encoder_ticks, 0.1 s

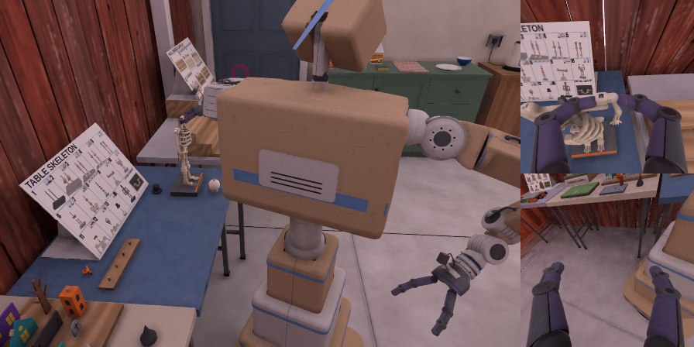R joints -20 83 -51 118 -58 15 73, -113 -325 152, -65 56 -51, 74 62 -26, 126, tips 0 -74 146, 0 74 147. L joints 77 -11 88 81 37 25 34, 344 679 308, -28 83 -48, 95 33 2, 26, tips 0 21 130, 0 -21 130. Torso joints 536. Base. Camera -763 -207 881, 77 36 -53, 42 -91 -1
1826,2994,1468,3392,1387,2223,2873,126,0,-74,146,0,74,147,2928,1924,3054,2975,2474,2333,2432,26,0,21,130,0,-21,130,536,0,0,2048

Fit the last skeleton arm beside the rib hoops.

1826,2994,1468,3392,1387,2223,2873,126,0,-74,146,0,74,147,2923,1921,3053,2980,2471,2325,2430,10,0,17,128,0,-16,128,536,0,0,2048
